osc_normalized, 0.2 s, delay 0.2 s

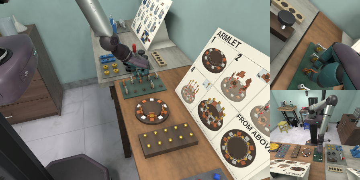R 515 180 28, 0 0 -100, 100 0 0, 0, tips 15 38 125, 16 54 126, 7 43 74, -10 40 66, -21 39 59. Base. Camera 357 -486 525, 15 75 -64, 97 -24 -7

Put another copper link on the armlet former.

[0.000, -0.001, 0.072, -0.002, 0.002, -0.014, 1.00, 0.001, 0.009, -0.004, 0.000, 0.000, 0.000, 0.000, 0.001, -0.011, 0.000, 0.000, -0.015, 0.000, 0.007, -0.011, 0.000, 0.000, 0.000]
